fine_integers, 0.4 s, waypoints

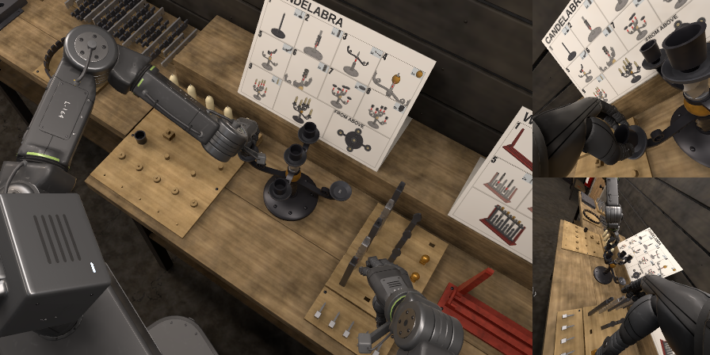R 471 -226 324, 0 0 -100, 44 90 0, 81, tips 13 -10 103, 18 89 104, 3 89 105, -11 90 102, -24 88 86. L 528 229 157, 1 0 -100, -82 -57 -1, 22, tips 12 -22 104, 21 -57 105, 5 -57 105, -8 -35 47, -18 -34 43. Base. Camera 188 -290 1190, 28 37 -89, 80 -59 1
47148,-22590,32396,-7107,-30584,-18,8060,1255,-1028,10332,1773,8899,10427,333,8949,10526,-1052,8992,10217,-2365,8785,8575,52831,22926,15667,-27835,14469,-109,2204,1163,-2223,10410,2059,-5656,10505,456,-5719,10473,-833,-3538,4726,-1815,-3386,4319,0,0,0

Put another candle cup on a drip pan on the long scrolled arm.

47140,-22535,32408,-7107,-30582,-20,8060,1253,-1026,10332,1776,8898,10428,330,8947,10526,-1056,8989,10218,-2367,8783,8577,52661,23125,15571,-18574,25353,8,743,1638,-5342,9106,1732,-3850,9902,453,-4124,9870,-839,-3549,4693,-1782,-3391,4326,19,-13,-3
